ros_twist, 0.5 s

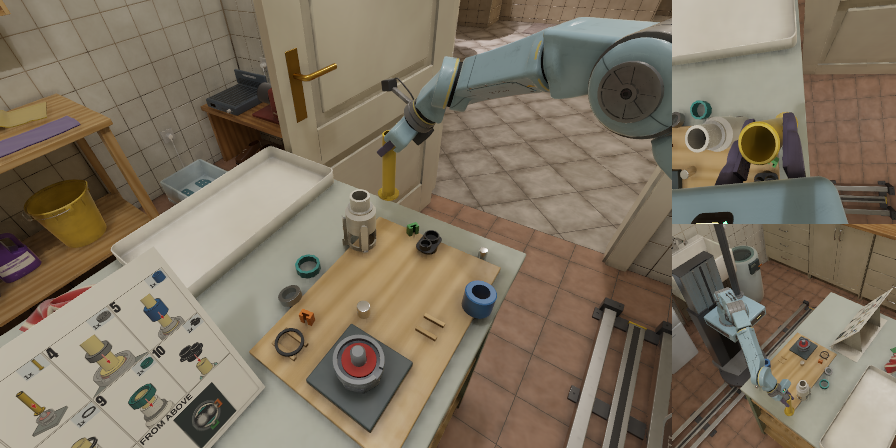R 770 -297 194, 64 6 -76, 10 -100 0, 30. Camera 411 306 603, 50 -54 -68, -79 -61 -9

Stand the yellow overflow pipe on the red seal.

twist: {linear: {x: -0.152, y: 0.076, z: 0.058}, angular: {x: 0.00, y: -0.01, z: 0.26}}
gripper: {position: 0.000}
